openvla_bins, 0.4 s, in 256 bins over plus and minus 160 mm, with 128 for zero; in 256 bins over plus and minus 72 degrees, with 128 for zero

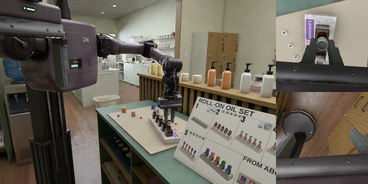R -166 -9 271, 1 97 23, -43 21 -88, 110. L 161 146 916, 1 97 23, -98 6 -19, 23. Base. Camera 478, -1 -97 -23

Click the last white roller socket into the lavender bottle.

128 128 128 128 128 128 255 128 144 131 128 128 128 31 128 128 128
